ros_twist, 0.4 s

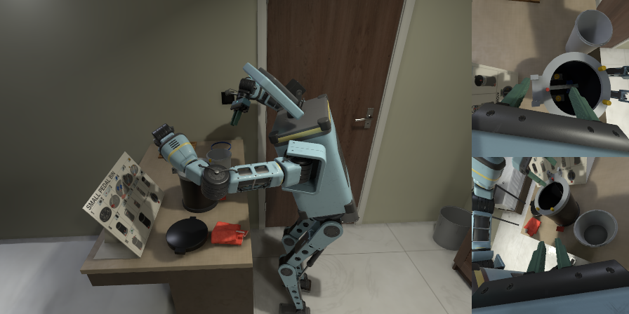R 380 -43 1236, 19 68 -71, 68 -61 -40, 20. L 583 194 1136, 3 -50 -87, -100 -5 -1, 78. Base. Camera 29 1190 1773, 24 -84 -50, -97 -25 -5

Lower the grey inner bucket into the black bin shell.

right_twist: {linear: {x: -0.008, y: -0.128, z: 0.242}, angular: {x: 0.00, y: 0.00, z: 0.00}}
right_gripper: {position: 0.020}
left_twist: {linear: {x: -0.086, y: -0.203, z: 0.054}, angular: {x: 0.42, y: -0.07, z: -0.22}}
left_gripper: {position: 0.078}
cmd_vel: {linear: {x: 0.000, y: 0.000}, angular: {z: 0.000}}
